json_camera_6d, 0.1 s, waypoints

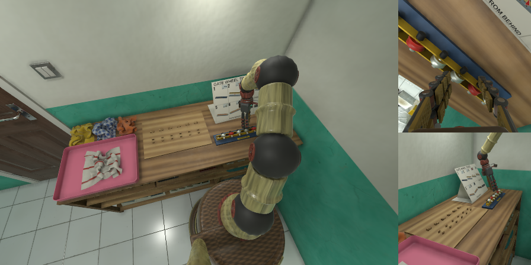R 322 -64 1020, 21 72 67, 51 -66 55, 52. Base. Camera 934, 0 -52 -86
{"arm": {"position": [0.322, -0.064, 1.020], "rotation": [-0.835, -0.224, 0.503, 0.509, -0.661, 0.551], "gripper": 0.052}, "base": [0.000, 0.000, 0.000]}

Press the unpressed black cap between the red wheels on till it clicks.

{"arm": {"position": [0.324, -0.059, 1.016], "rotation": [-0.926, -0.136, 0.352, 0.332, -0.736, 0.590], "gripper": 0.057}, "base": [0.000, -0.001, 0.000]}
